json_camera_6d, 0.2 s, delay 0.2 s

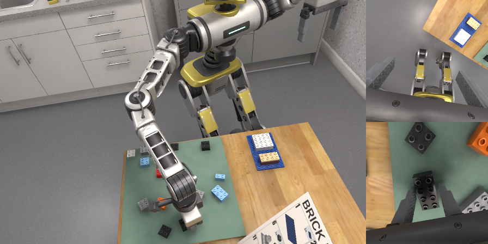R 21 301 809, 12 68 72, -39 -63 67, 41. L 406 -273 794, 12 68 72, -91 37 -19, 110. Base. Camera 823, -13 -68 -72
{"right": {"position": [0.021, 0.301, 0.809], "rotation": [-0.911, 0.365, -0.191, -0.393, -0.634, 0.666], "gripper": 0.041}, "left": {"position": [0.406, -0.273, 0.794], "rotation": [0.393, 0.632, -0.668, -0.911, 0.365, -0.190], "gripper": 0.110}, "base": [0.000, 0.000, 0.000]}

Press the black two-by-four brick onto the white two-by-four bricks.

{"right": {"position": [0.020, 0.293, 0.800], "rotation": [-0.912, 0.364, -0.191, -0.393, -0.634, 0.666], "gripper": 0.001}, "left": {"position": [0.406, -0.273, 0.794], "rotation": [0.393, 0.632, -0.668, -0.911, 0.365, -0.190], "gripper": 0.110}, "base": [0.000, 0.000, 0.000]}
